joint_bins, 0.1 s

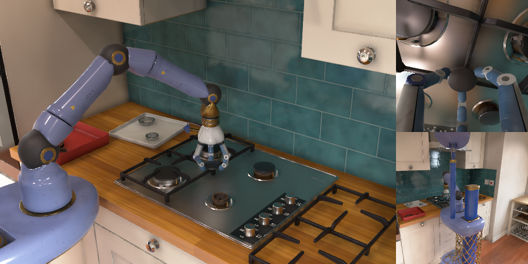R joints 4 48 -26 81 23 57 -18, 574 -190 41, 0 0 -100, 96 -30 0, 53, tips 0 -34 146, 30 18 146, -31 18 147. Torso joints 596. Base. Camera -596 -1206 882, 67 61 -42, 66 -75 -3

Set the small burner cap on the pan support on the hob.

128 128 128 128 128 128 128 70 128 126 129 130 130 129 125 130 130 128 128 128 128
